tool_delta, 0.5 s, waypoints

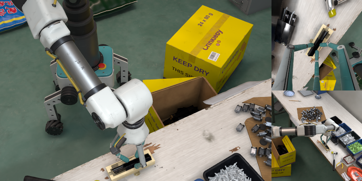R -9 924 512, 0 100 0, -45 0 89, 25, tips 0 -19 200, 16 10 200, -16 10 200. Base. Camera 1700, 0 76 65, 100 0 0

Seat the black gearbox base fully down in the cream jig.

R500499502500500500496t500503500i497498500m503498500 B500500500
